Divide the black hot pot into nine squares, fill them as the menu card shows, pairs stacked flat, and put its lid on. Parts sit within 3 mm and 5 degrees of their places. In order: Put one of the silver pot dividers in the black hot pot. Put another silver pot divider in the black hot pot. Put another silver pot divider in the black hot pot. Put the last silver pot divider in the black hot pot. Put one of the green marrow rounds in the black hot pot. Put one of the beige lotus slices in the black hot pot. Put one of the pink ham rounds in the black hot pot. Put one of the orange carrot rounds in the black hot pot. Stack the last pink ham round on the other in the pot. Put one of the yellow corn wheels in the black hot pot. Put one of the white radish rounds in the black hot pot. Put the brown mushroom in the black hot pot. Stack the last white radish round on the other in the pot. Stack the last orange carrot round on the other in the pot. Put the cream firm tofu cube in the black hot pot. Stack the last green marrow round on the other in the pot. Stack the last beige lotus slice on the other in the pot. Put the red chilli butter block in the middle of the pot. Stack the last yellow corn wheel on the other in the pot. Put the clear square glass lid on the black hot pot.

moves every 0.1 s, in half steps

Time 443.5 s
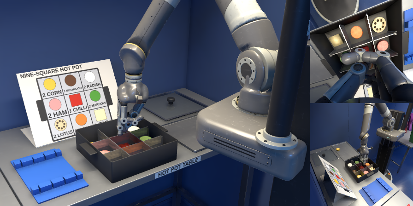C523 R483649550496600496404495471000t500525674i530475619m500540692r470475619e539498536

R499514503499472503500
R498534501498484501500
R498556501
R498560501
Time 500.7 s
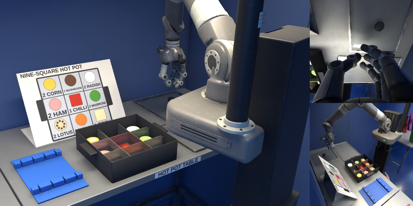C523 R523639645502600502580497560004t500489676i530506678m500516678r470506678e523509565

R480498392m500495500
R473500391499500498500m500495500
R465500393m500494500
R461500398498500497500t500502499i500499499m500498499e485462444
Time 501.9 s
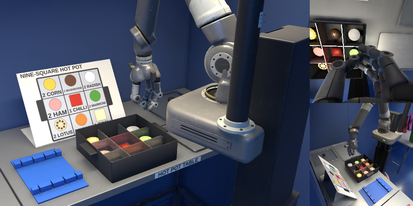C523 R495639581505600504580494559000t500495674i530500675m500513679r470500675e510488525

R436502407r500499500
R436500407500500500500t500508496i500501500m500491497r500501500
R441502412500500500500t500507496
R457510432
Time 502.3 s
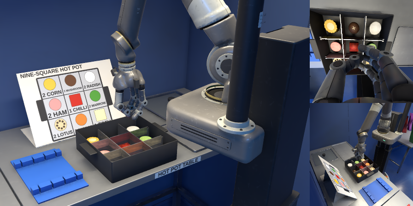C523 R481639561506600505580493559000t500495674i530499675m500513679r470499675e504487512

R475520456499500498500t500510495i500499500m500490496r500499500
R489516481t500512494m500489496
hold
Rt500508496i500501500m500490497r500501500
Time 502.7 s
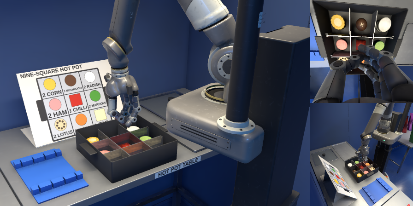C523 R476642553507600504580492559000t500496674i530499675m500514679r470499675e501488509

Rt500506497i500502501m500491497r500502501
hold
Rt500507496i500501500r500501500
Rt500507497
Rt500507496
Rt500509495i500499500m500489496r500499500
Rt500510495
Rt500510495i500498500
Rt500508496i500499500m500490497
Rt500506497i500501500m500491497r500501500
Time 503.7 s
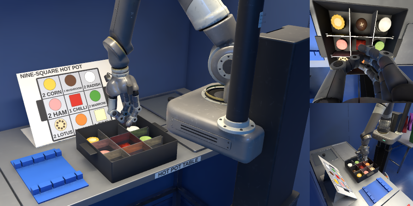C523 R476642553506600504580492559000t500496674i530500675m500514679r470500675e501488509

Rt500505497i500502500r500502500
Ri500502501
Rt500508496i500499500m500490496r500499500
Rt500512494i500498499m500488496r500497499
Rt500511494
Rt500508496i500500499m500490497r500500499
Rt500506497i500501501m500490497r500502501
Rt500508496i500501501m500490496r500501501
Rt500509495m500489495
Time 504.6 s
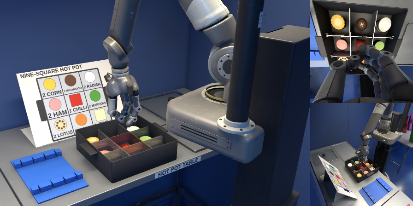C523 R476642553506600504580492559000t500496674i530500675m500514679r470500675e501488509

Rt500506496i500501500m500490496r500501500
Rt500506497
Rt500508496i500499500m500489497r500499500
Rt500513493i500497498m500487495r500497498
Rt500512494i500497499r500497499
Rt500508496i500499500m500489496r500500499
Rt500508496i500501501r500501501
Rt500507496i500502501m500489496r500502501
Rm500490496
Rt500506497
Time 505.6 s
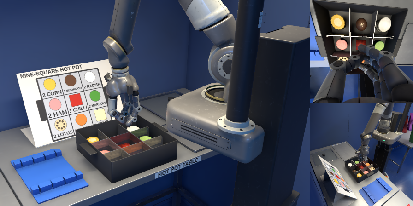C523 R476642553506600504580492559000t500497674i530500675m500514679r470500675e501488509

R504500511t500501498i500505501m500494497r500505501
R510500526t500485502i500517503m500508499r500517503
R520500553t500475502i500533503m500515499r500534503
R532500581499500503500t500470502i500528502m500523500r500528502
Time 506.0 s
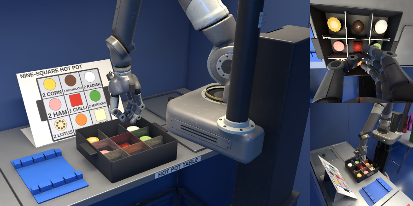C523 R478642559507600504580492559010t500486675i530514678m500519678r470514678e502489513

R540500595t500476501i500518500
R543500597t500481500i500514500m500513500r500513500
R542500596t500489500i500509500
R540500595499500503500
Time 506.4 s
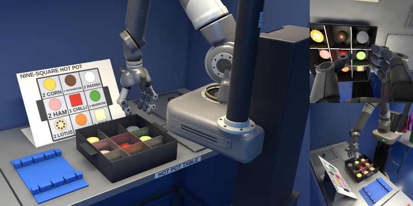C523 R487643580505600504580494559054t500461676i530537678m500538678r470537678e505491527

R541500597
R544502599
R542502598
R540500599501500502500
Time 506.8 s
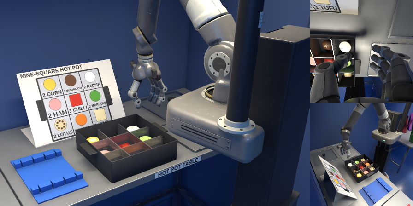C523 R495643599504600503580495559057t500459676i530539678m500539678r470539678e509496540

R541500601499500503500
R542500600e528530562
R539502598
R538500596501500502500
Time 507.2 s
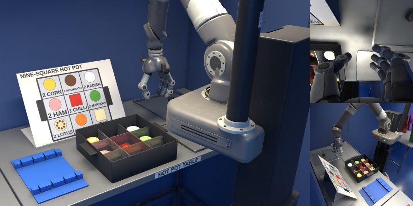C523 R505643623503600502580497559058t500459676i530539678m500539678r470539678e514503554

R539500593
R539500593501500502500
R538500596
R537498598499500503500
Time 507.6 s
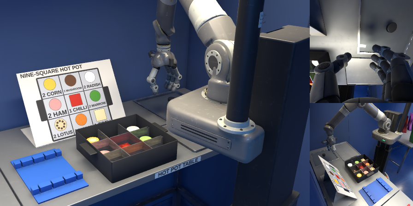C523 R514643644502600501580498559058t500459676i530539678m500539678r470539678e519513566

R537500598
R542504598
R540516592501500502500
R535532583
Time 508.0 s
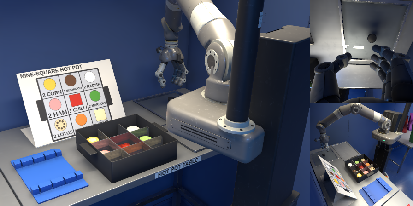C523 R523644666501600500580499560058t500459676i530539678m500540678r470539678e526529579

R525544561501500502500
R511546533
R500532509
R497512499
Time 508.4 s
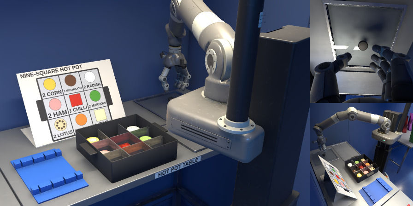C523 R526653674500600499580500559058t500459676i530539678m500540678r470539678e530542585

hold
hold
hold
hold
hold
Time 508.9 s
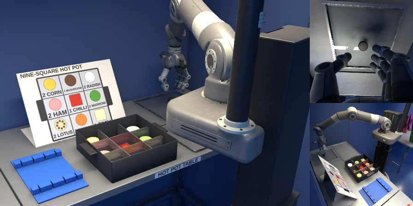C523 R526653674500600500580500560058t500459676i530539678m500540678r470539678e530542585

R496518505
R494536510
R493554513
R493560513
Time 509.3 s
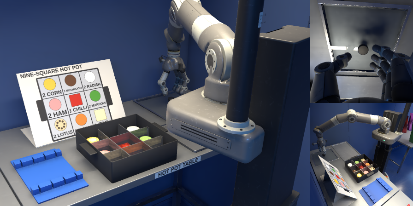C523 R525660676500600500580500560058t500459676i530539678m500540678r470539678e530549587

R495554507
R497540504
R499532503
R498526501
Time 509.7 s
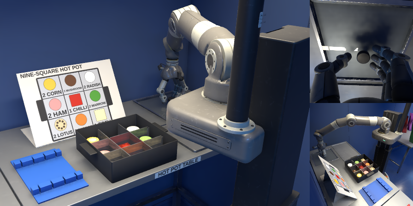C523 R524670677500600500580500560058t500459676i530539678m500540678r470539678e531559588

R498514501
hold
hold
Rt500504500i500496500m500496500r500496500
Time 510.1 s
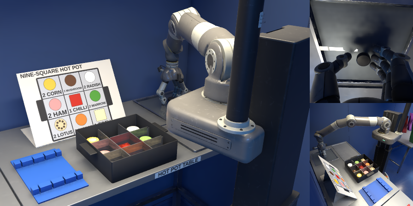C523 R524672677500600500580500560058t500459676i530539678m500539678r470539678e531560588

Rt500505500i500495500m500495500r500495500
Rt500505500i500495500m500495500r500495500
Rt500505500i500495500m500495500r500495500
Rt500505500i500495500m500495500r500495500
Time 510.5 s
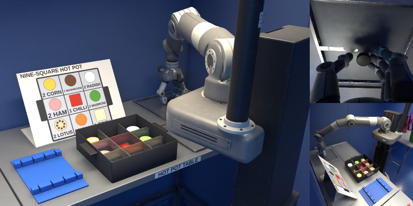C523 R524672677500600500580500560048t500464676i530533678m500534678r470533678e531560588

Rt500505500i500495500m500500499r500495500
Rt500505500i500495500m500501500r500495500
Rt500505500i500495500r500495500
Rt500505500i500495500r500495500
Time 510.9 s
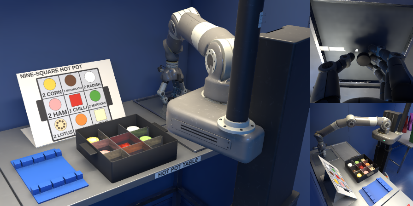C523 R524672677500600500580500560043t500469676i530527678m500535678r470527678e531560588

Rt500505500i500495500r500495500
Rt500505500i500495500r500495500
Rt500505500i500495500r500495500
Rt500505500i500495500r500495500
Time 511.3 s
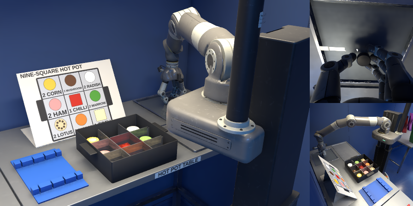C523 R524672677500600500580500560038t500474676i530522678m500535678r470522678e531560588

Rt500505500i500495500r500495500
Rt500505500i500495500r500495500
Rt500499500i500495500r500495500
Rt500499500i500495500r500495500
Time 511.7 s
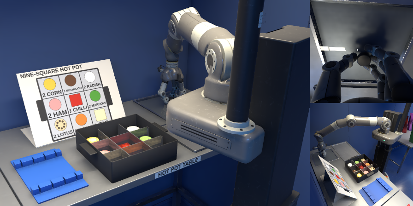C523 R524672677500600500580500560037t500476676i530516678m500536678r470516678e531560588

Ri500495500r500495500
Ri500495500r500495500
Ri500495500r500495500
Ri500494500r500494500
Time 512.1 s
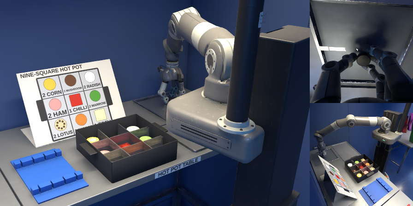C523 R524672677500600500580500560037t500475676i530510678m500536678r470511679e531560588

Rt500506498i500498499m500497499r500497499
Rt500514495i500495497m500492498r500495497
R500502500t500521491i500493495m500489497r500492495
R500502500500500500500t500520492m500488498r500492496
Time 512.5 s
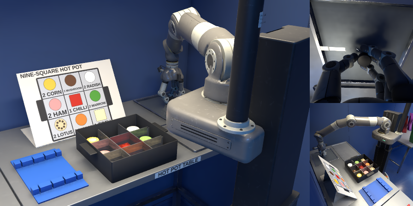C523 R524672677500600500580500560033t500479675i530504675m500535677r470506676e531560588

R502500499i500495498m500486497
Rm500484497r500497499
Rm500483497
Rt500517493
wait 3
Ri500499500m500482496r500500501
hold
R500500500
R500496500
